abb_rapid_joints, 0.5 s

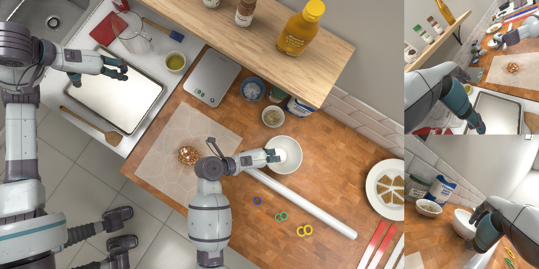R joints 116 -3 -86 76 13 -85 85, 899 276 972, 53 -5 -85, 85 -7 53, 42, tips 21 27 153, 30 89 154, 6 89 154. L joints 17 74 75 117 91 -112 13, 410 606 1207, 0 0 -100, -100 0 0, 119, tips 21 14 152, 30 -130 154, 6 -130 154. Torso joints 341. Camera 655 259 1988, 3 15 -99, 98 -20 0
T_ROB_R: MoveAbsJ [115.9,-2.8,-86.1,76.3,13.2,-85.0,85.4], vmax, fine, tool0;
T_ROB_R: g_MoveTo 41.9;
T_ROB_R: Set_thumb [21.4,26.8,152.9];
T_ROB_R: Set_index [29.7,89.2,154.5];
T_ROB_R: Set_middle [5.9,89.1,154.5];
T_ROB_L: MoveAbsJ [17.2,74.4,74.5,116.8,90.6,-112.4,12.6], vmax, fine, tool0;
T_ROB_L: g_MoveTo 119.0;
T_ROB_L: Set_thumb [21.4,13.5,151.9];
T_ROB_L: Set_index [29.9,-129.6,153.6];
T_ROB_L: Set_middle [5.8,-130.1,154.5];
Set_torso [341.3];

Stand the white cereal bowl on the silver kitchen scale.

T_ROB_R: MoveAbsJ [115.3,-2.9,-87.0,75.7,12.8,-84.2,86.2], vmax, fine, tool0;
T_ROB_R: g_MoveTo 41.8;
T_ROB_R: Set_thumb [21.4,26.8,153.2];
T_ROB_R: Set_middle [5.9,89.6,154.5];
